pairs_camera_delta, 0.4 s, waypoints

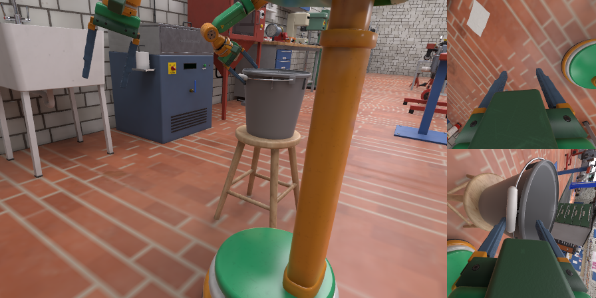R 99 -297 1068, 64 43 63, 63 -77 -12, 64. L -254 -155 585, -36 86 37, 88 17 45, 64. Camera 796, 4 -94 -35

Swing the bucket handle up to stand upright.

R: position x=+5 y=-37 z=-14 rotation rx=+0.1 ry=+0.4 rz=-0.1 grip=-1 | L: position x=+0 y=+0 z=+0
